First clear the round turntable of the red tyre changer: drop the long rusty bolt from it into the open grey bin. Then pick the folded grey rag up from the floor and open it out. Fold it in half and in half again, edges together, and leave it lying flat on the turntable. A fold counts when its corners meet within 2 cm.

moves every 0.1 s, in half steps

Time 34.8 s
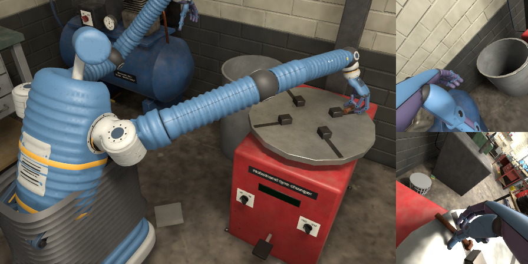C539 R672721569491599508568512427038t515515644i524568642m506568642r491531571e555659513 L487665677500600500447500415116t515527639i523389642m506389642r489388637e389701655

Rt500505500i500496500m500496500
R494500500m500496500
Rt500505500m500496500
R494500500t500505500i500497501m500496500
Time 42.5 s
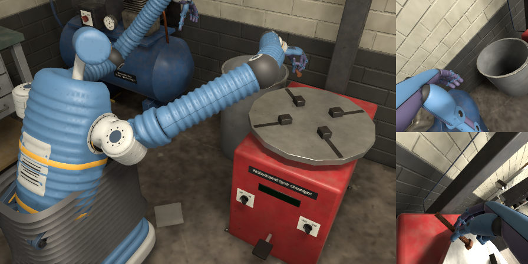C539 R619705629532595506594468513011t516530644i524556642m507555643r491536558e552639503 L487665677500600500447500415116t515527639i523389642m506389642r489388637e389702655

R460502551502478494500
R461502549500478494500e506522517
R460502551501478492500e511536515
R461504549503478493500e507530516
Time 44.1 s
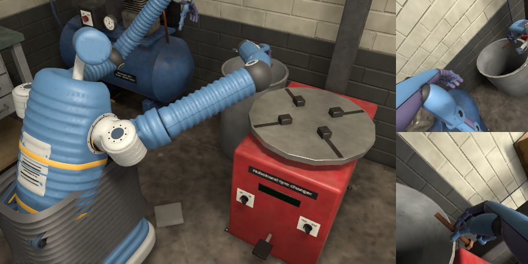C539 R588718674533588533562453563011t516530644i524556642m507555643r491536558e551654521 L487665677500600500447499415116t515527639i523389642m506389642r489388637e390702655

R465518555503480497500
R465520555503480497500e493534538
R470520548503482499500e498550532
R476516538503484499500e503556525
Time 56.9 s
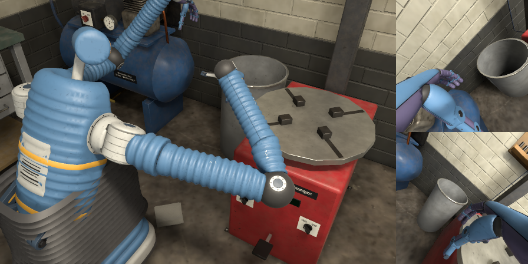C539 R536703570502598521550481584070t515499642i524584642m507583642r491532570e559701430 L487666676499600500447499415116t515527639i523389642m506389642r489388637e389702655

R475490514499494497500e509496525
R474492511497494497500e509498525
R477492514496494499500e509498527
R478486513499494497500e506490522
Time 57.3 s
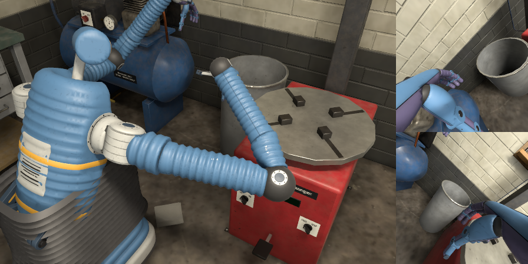C539 R531702573503598519546481587070t515499642i524584642m507583642r491532570e560700435 L487665677500600500447500415116t515527639i523389642m506389642r489388637e389701655

R477494508499496497500e506492517
R480498511497496497500e509498521
R481490510497496497500e508494523
R482488508499496497500e504492517
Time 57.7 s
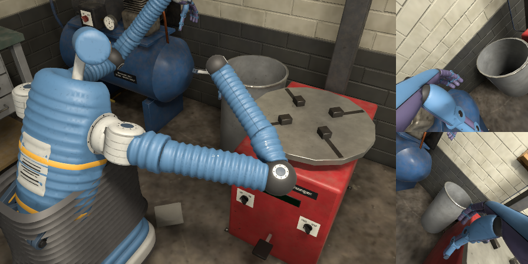C539 R527701575505598518543482588070t515499642i524584642m507583642r491532570e562699439 L487665677500600500447499415116t515527639i523389642m506389642r489388637e389701655

R483492506499496497500e504492512
R484494507499496497500e504494512
R486496507499496497500e505496515
R487492506499496497500e504496512
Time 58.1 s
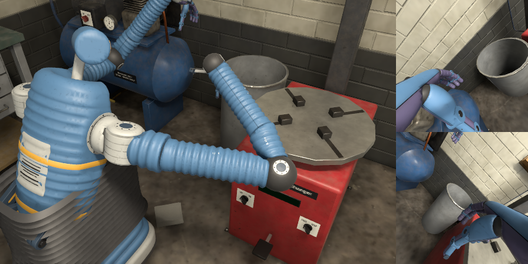C539 R524701576506598517540482590070t515499642i524584642m507583642r491532570e562697442 L487665677500600500447499415116t515527639i523389642m506389642r489388637e389702655

R488492502e502496512
R490490503498498499500e501494509
R492494503498498499500e501496507
R493496501e500496504
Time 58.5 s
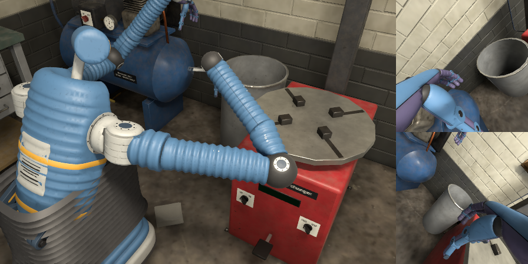C539 R523700577507598516539482591070t515499642i524584642m507583642r491532570e563696444 L487665676500600500447500415116t515527639i523389642m506389642r489388637e389701655

R494498500e501500503
hold
hold
hold
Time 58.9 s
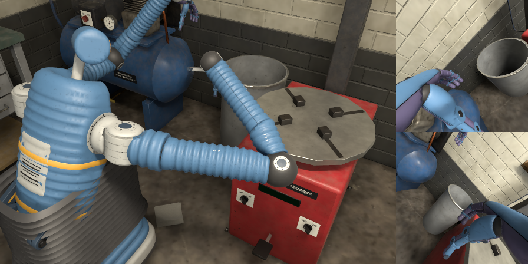C539 R522700577507598516539482591070t515499642i524584642m507583642r491532570e563695444 L487665676500600500447500415116t515527639i523389642m506389642r489388637e389701655

R497498501
hold
hold
R490514503498498499500
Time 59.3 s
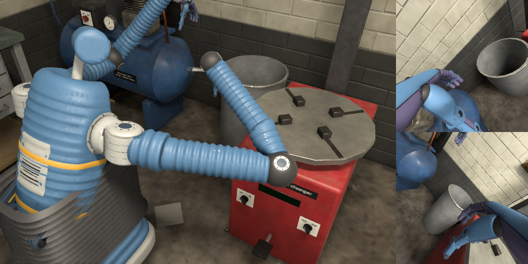C539 R522700577507598516539483591070t515499642i524584642m507583642r491532570e563695444 L487665677500600500447500415116t515527639i523389642m506389642r489388637e389701655

R481538505496496499500
R471562512496494500500
R467576517495492502500
R464584520492492503500
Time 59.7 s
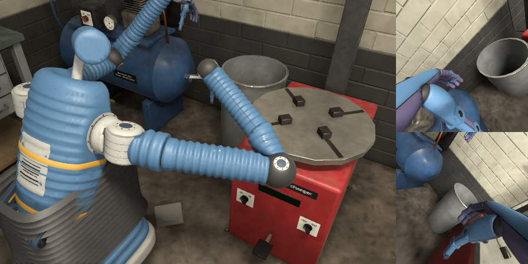C539 R517712579506599513535486593070t515499642i524584642m507583642r491532570e563700447 L487665677500600500447500415116t515527639i523389642m506389642r489388637e389701655

R462586519493492501500e502530527
R462586515495492502500
R463584511495492502500
R465584507493492501500
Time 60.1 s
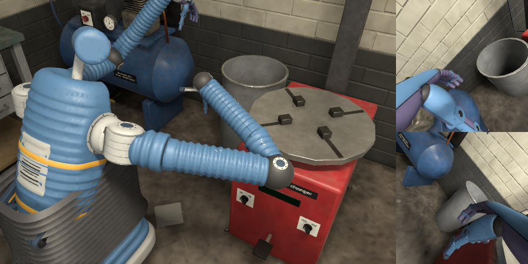C539 R510731582503600509530491595070t515499642i524584642m507583642r491532570e563706452 L487665676500600500447500415116t515527639i523389642m506389642r489388637e389701655

R461584506495492502500
R461586500495492502500e496534509
R465586490496492500500e494530498
R467586485497492501500e493530491
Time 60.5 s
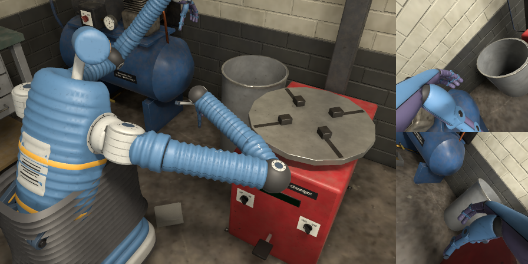C539 R503749582502600505524495597070t515499642i524584642m507583642r491532570e563714454 L487665677500600500447500415116t515527639i523389642m506389642r489388637e389701655

R468586483497492501500e491532486
R469588481497492501500e491534486
R468586478498492499500e489532485
R467590476498492499500e489536485
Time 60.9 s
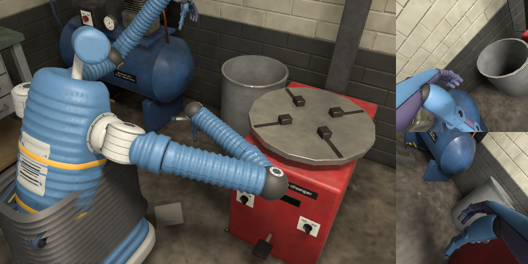C539 R496768578501600503519497598070t515499642i524584642m507583642r491532570e561720451 L487665676500600500447500415116t515527639i523389642m506389642r489388637e389701655

R468586478497492501500e490534487
R470586477497492501500e489534489
R472584478497492501500e489534489
R471584480498492499500e488536493
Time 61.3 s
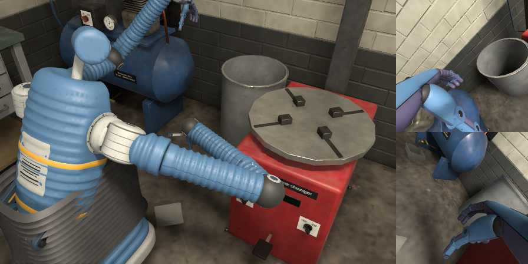C539 R490787573500600501513499599070t515499642i524584642m507583642r491532570e558727449 L487665677500600500447499415116t515527639i523389642m506389642r489388637e389701655

R471584482498492499500e486538497
R468584483500492500500e486540497
R467586480500492500500e484542496
R469588481500492500500e484542498
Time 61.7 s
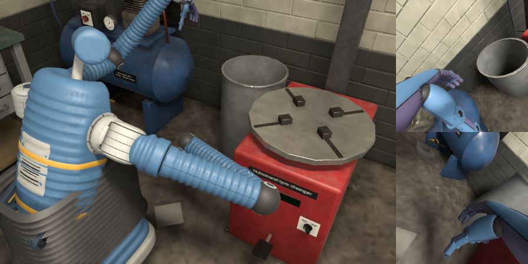C539 R484806569501600500507500600070t515499642i524584642m507583642r491532570e555736448 L487666677500600500447499415116t515527639i523389642m506389642r489388637e389701655

R471588482500492500500
R469588481500492500500
R469590481500492500500
R471590480500492500500e481542499
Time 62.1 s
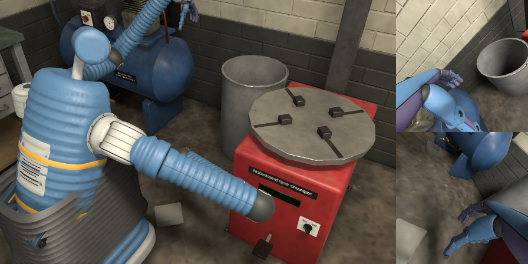C539 R478825566500600500501500600070t515499642i524584642m507583642r491532570e551745447 L487665677500600500447500415116t515527639i523389642m506389642r489388637e389701655

R472590478500492500500e481538499
R474578483502494501500e480536501
R475564488500494500500
R480548492
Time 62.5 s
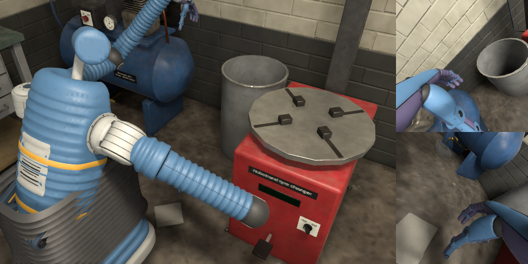C539 R472842562500600500496500600070t515499642i524584642m507583642r491532570e548752447 L487665676500600500447500415116t515527639i523389642m506389642r489388637e389701655

R484534496500496500500
R494516500
R498504499
hold
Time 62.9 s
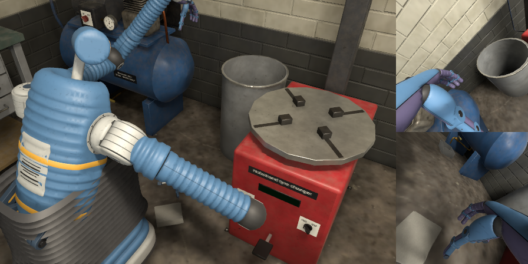C539 R471847561500600500494500600070t515499642i524584642m507583642r491532570e546755448 L487665677500600500447500415116t515527639i523389642m506389642r489388637e389701655

hold
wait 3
R502498501
hold
hold
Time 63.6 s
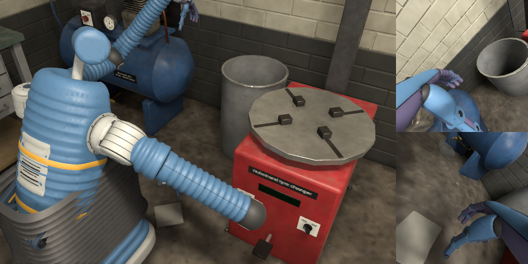C539 R471848561500600500494500600070t515499642i524584642m507583642r491532570e546755448 L487665677500600500447500415116t515527639i523389642m506389642r489388637e389701655

hold
R490508503501498498500t500501500
R481524505501496498500t500506502i500497500m500497500r500500499
R472540510500494500500t500501500i500499500m500499500r500500501
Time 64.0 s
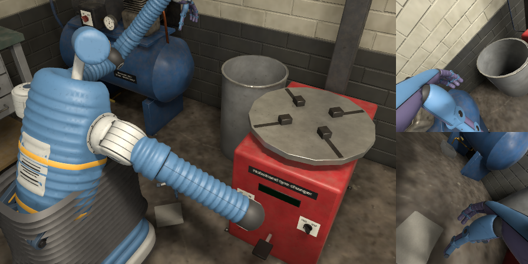C539 R468851562501600500492500600066t515502643i524583642m507582642r491532570e545757449 L487665677500600500447500415116t515527639i523389642m506389642r489388637e389701655

R472548517500492500500t500504501i500498500m500498500r501500500e484536530
R468552520500492500500t500498499m499500500r500500501e481538536
R467556519500492500500e478540534
R462556519500492500500e474542533
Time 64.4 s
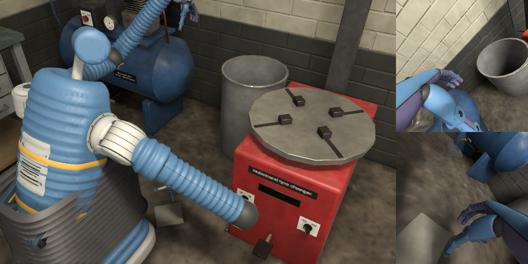C539 R462863566500600500486500599066t515501643i524582642m506582642r491532571e541765455 L487665677500600500447500415116t515527639i523389642m506389642r489388637e389701655

R462556519500492500500e473542534
R465556518502492501500e474540533
R465554516502492501500
R468546515501492498500
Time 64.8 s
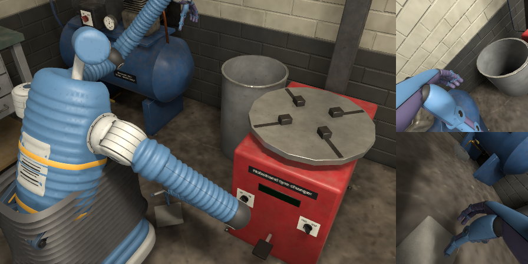C539 R454875570500600500481500598066t515501643i524582642m506582642r491532571e535774462 L487665677500600500447500415116t515527639i523389642m506389642r489388637e389701655

R472536515501494498500
R478528511500494500500
R485520505
R492506503
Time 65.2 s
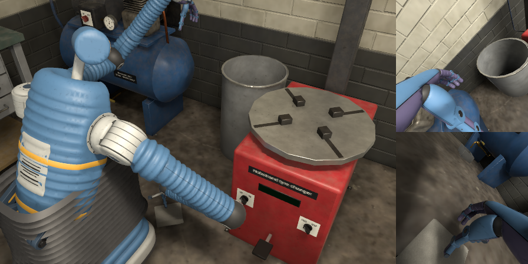C539 R450881571500600500477500597066t515501643i524582642m506582642r491532571e531778466 L487665677500600500447500415116t515527639i523389642m506389642r489388637e389701655

hold
hold
hold
R511500494t500502500i500498500m501498500
R522504487t500505501i500495500m501495500
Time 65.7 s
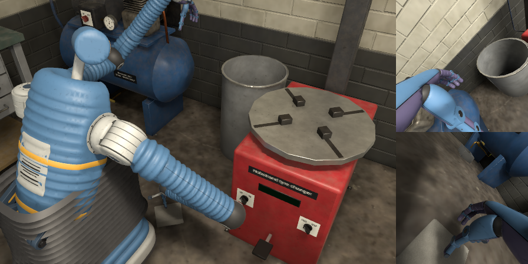C539 R450881571500600500477500597065t515501643i524582642m506581642r491532571e531778465 L487665677500600500447500415116t515527639i523389642m506389642r489388637e389701655

R534506479498502499500
R540508475t500509502i500495500m500495499r500500498e516478481
R545510475498502499500t500501500i500499500m500499500r500500499e516478481
R548510476498504499500e516480483
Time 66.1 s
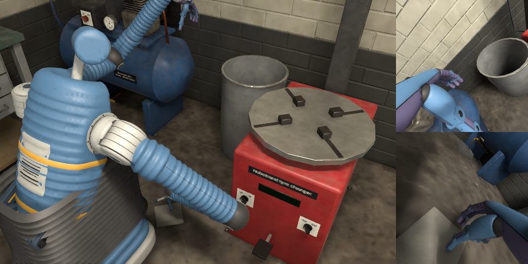C539 R459884567501600499478501598052t515509645i524576642m507576642r491532570e534774461 L487665677500600500447500415116t515527639i523389642m506389642r489388637e389701655

R541510480r500500501
R537506483498502499500
R529504488
R519504490
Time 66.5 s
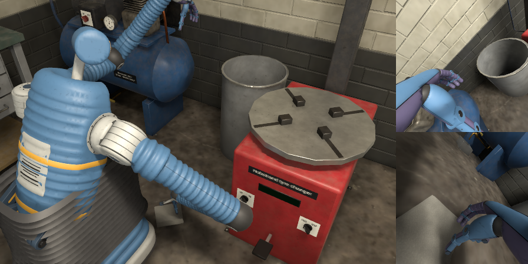C539 R467886563501600498480502598056t515506644i524577642m507576642r491532570e537771458 L487665676500600500447500415116t515527639i523389642m506389642r489388637e389701655

R509508495
R503512499
R500512500
R500510500
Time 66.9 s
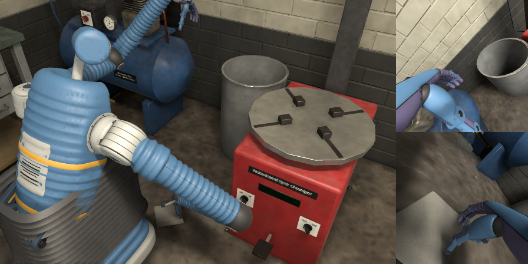C539 R468889562501600498480502598056t515506644i524577642m507576642r491532570e536772457 L487665677500600500447500415116t515527639i523389642m506389642r489388637e389701655

R498508499
R498506499
R498504499
R497502501
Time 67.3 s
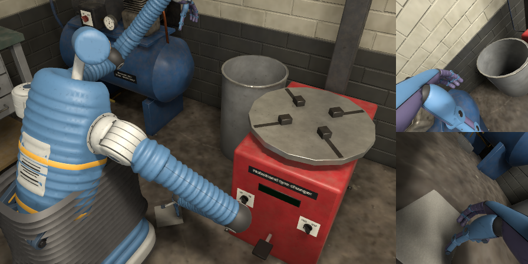C539 R468890562501600498480502598056t515506644i524577642m507576642r491532570e535773457 L487665677500600500447500415116t515527639i523389642m506389642r489388637e389701655

hold
Rm500501500
hold
Rm499502500
hold
Ri501501501
R498502499
R499504497m500501501
